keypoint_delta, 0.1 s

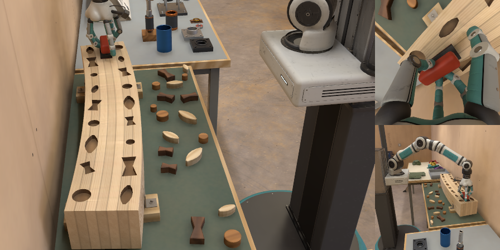R -285 644 1471, 0 100 0, -99 0 -14, 29, tips 0 -22 146, 89 -29 145, 13 19 145, -9 21 145, -90 -29 145. Base. Camera 826, 0 56 83, 100 0 0

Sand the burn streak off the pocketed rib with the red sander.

R497505532485500498515500503t500524485i500500500m490483489r508481489l500500500 B500500500
